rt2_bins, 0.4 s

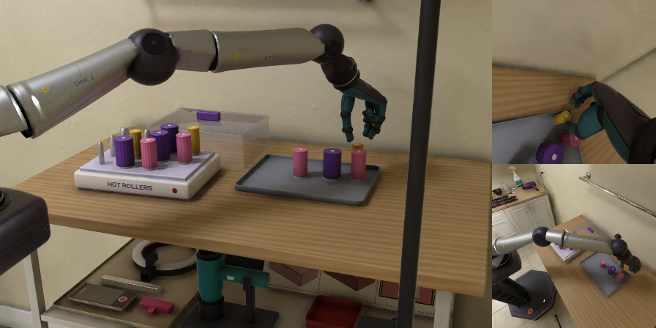R 652 -537 90, 0 0 -100, 74 -67 0, 35, tips 15 22 124, 24 72 125, 7 72 125, -10 40 66, -21 39 59. Base. Camera -653 -699 488, 90 29 -34, 30 -95 -2

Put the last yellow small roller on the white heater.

0 127 129 127 128 128 128 163 128 128 128 128 128 128 128 128 128 128 128 128 128 128 128 128 128 128
